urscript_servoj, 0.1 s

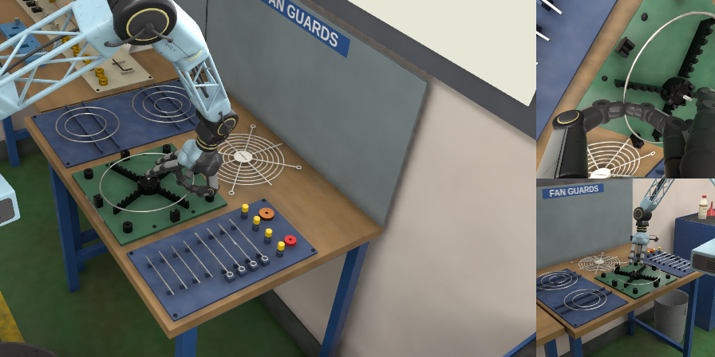R joints 32 52 25 106 -15 36 -117, 653 -76 50, -11 22 -97, -44 87 25, 0, tips 0 -11 157, 30 116 164, 0 6 160, -30 116 164. Torso joints 638. Camera -143 -1101 1164, 57 53 -63, 74 -67 11
servoj([0.5506, 0.9101, 0.4370, 1.8485, -0.2685, 0.6210, -2.0464])
rq_move(255)
set_thumb([0.000, -0.011, 0.157])
set_index([0.030, 0.116, 0.164])
set_middle([0.000, 0.006, 0.160])
set_ring([-0.030, 0.116, 0.164])
set_torso([0.638])

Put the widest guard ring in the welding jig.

servoj([0.5339, 0.9321, 0.4402, 1.8162, -0.2839, 0.6392, -2.0614])
set_thumb([0.000, -0.008, 0.156])
set_middle([0.000, 0.001, 0.158])
